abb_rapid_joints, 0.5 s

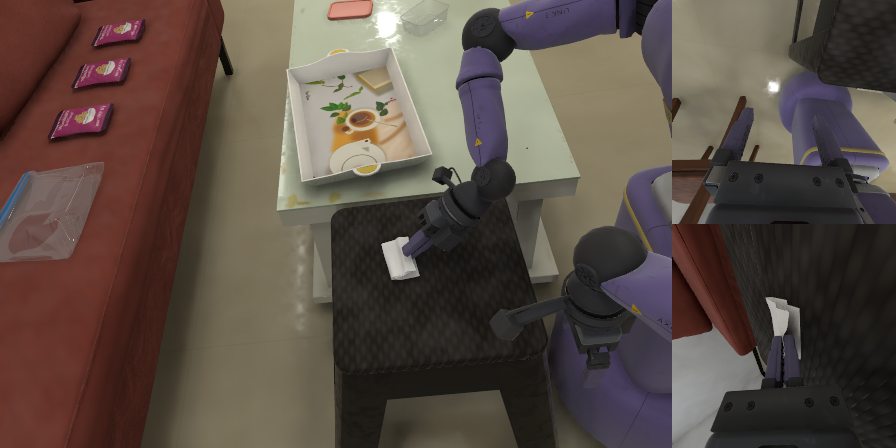R joints 100 21 -120 102 16 -64 19, 492 -25 82, 72 9 -69, -68 -8 -73, 2. L joints 97 82 -85 139 82 -86 57, 313 226 174, 0 0 -100, 0 -100 0, 68. Torso joints 23. Camera 513 559 826, 10 -66 -74, -99 2 -16
T_ROB_R: MoveAbsJ [99.6,21.2,-120.3,101.9,16.1,-64.4,18.9], vmax, fine, tool0;
T_ROB_R: g_MoveTo 1.7;
T_ROB_L: MoveAbsJ [97.5,81.9,-84.8,138.5,82.3,-85.7,56.8], vmax, fine, tool0;
T_ROB_L: g_MoveTo 68.0;
Set_torso [22.7];

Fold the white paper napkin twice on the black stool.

T_ROB_R: MoveAbsJ [99.7,20.8,-120.0,100.2,16.7,-63.2,18.2], vmax, fine, tool0;
T_ROB_R: g_MoveTo 0.0;
